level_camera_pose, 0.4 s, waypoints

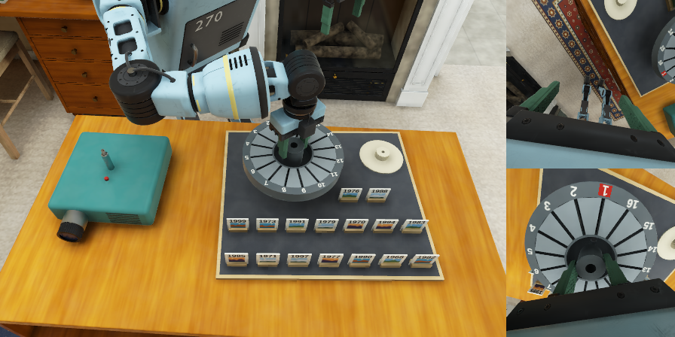R 93 669 569, 0 100 0, 85 1 53, 47. L 222 534 874, 0 100 0, -75 0 -66, 110. Base. Camera 818, 0 80 60, 100 0 0
R523667392500600500585501553047 L555634468500600500425500434110 B500500500

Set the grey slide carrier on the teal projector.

R504660391500600500553500585037
